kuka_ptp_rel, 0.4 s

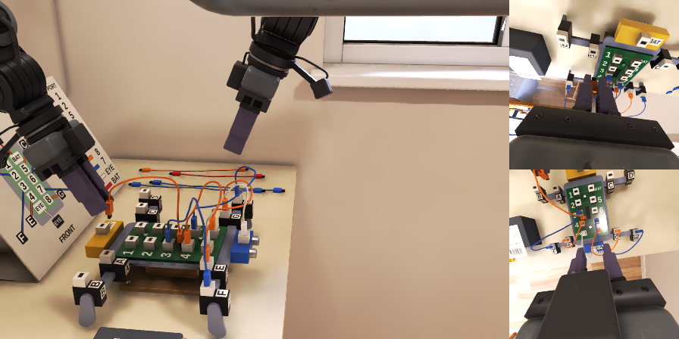R joints 65 12 -87 110 -72 -28 95, 328 103 248, 5 37 -93, 99 -13 0, 31. L joints 20 83 -58 118 -49 5 18, 267 311 171, -6 -49 -87, 99 -13 0, 13. Torso joints 607. Base. Camera -409 92 504, 92 -2 -38, -2 -100 0

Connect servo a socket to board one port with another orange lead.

L: PTP_REL {A1 3.61, A2 0.08, A3 3.18, A4 4.00, A5 -5.06, A6 0.44, A7 5.65}
L: GRIP(0.0)
